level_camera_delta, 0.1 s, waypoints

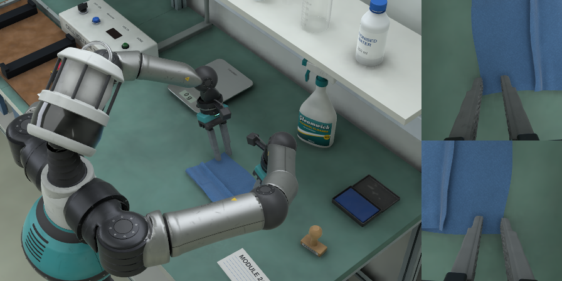R 102 1394 1212, -18 96 23, 82 1 58, 25. L 5 1393 1349, 20 94 -28, -81 0 -58, 25. Camera 1412, -1 71 71, 100 2 0

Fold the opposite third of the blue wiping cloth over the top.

R500510499500500500500 L501510499500500500500
